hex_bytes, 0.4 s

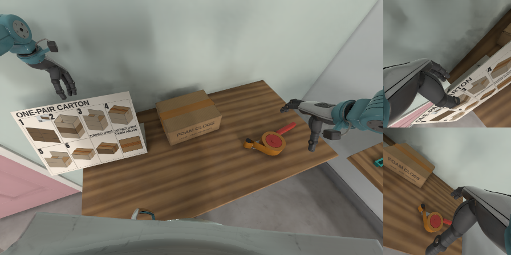R 333 412 294, 0 100 0, -19 0 98, 96, tips 15 -29 113, 21 122 114, 4 123 115. L -462 403 449, 14 87 -47, 23 -49 -84, 58, tips 15 -10 124, 21 -83 126, 4 -83 125. Base. Head 4 54. Camera 1496, 0 81 59, 100 0 0

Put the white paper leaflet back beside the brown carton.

8008008008008008000008008008008008008008008008008007EB8557F58057F7656800800800800800800800800800800800800800800
